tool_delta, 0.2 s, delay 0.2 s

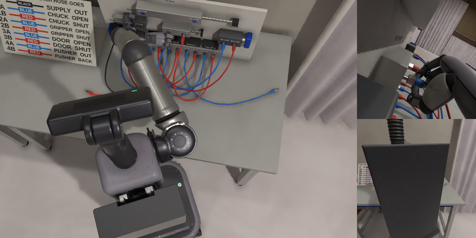R -57 1315 744, 56 77 31, 83 -48 -30, 0, tips 11 29 89, 16 46 92, 6 38 52, -8 36 46. Base. Camera 2281, -2 95 30, 100 2 0

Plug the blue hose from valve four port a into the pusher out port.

R504497502506507489500t503513494i502485490m500500500r500500500 B500500500
